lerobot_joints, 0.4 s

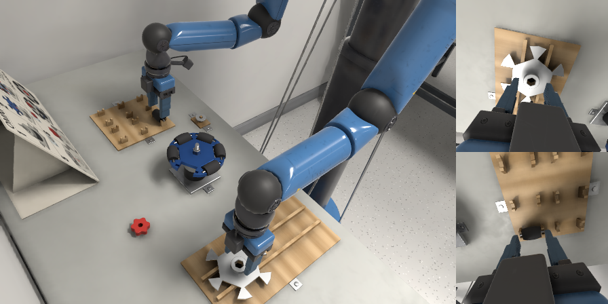R joints 11 1 95 0 -97 -11, 436 -286 57, 0 0 -100, 0 -100 0, 51. L joints 1 20 71 0 -91 -1, 560 221 62, 1 0 -100, 0 -100 0, 52. Torso joints 829. Base. Camera 908 463 796, -51 -48 -71, -76 64 11
{"right_j1.pos": 11.1, "right_j2.pos": 1.1, "right_j3.pos": 95.4, "right_j4.pos": -0.1, "right_j5.pos": -96.7, "right_j6.pos": -11.3, "right_grip.pos": 54, "left_j1.pos": 0.7, "left_j2.pos": 20.4, "left_j3.pos": 70.7, "left_j4.pos": 0.0, "left_j5.pos": -90.8, "left_j6.pos": -0.8, "left_grip.pos": 55, "t1.pos": 829.2, "forward.pos": 0.0, "left.pos": 0.0, "turn_left.pos": 0.0}

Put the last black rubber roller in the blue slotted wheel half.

{"right_j1.pos": 11.2, "right_j2.pos": 1.2, "right_j3.pos": 92.6, "right_j4.pos": 0.0, "right_j5.pos": -93.9, "right_j6.pos": -10.8, "right_grip.pos": 32, "left_j1.pos": 0.7, "left_j2.pos": 20.4, "left_j3.pos": 70.8, "left_j4.pos": 0.0, "left_j5.pos": -90.8, "left_j6.pos": -0.7, "left_grip.pos": 55, "t1.pos": 829.2, "forward.pos": 0.0, "left.pos": 0.0, "turn_left.pos": 0.0}
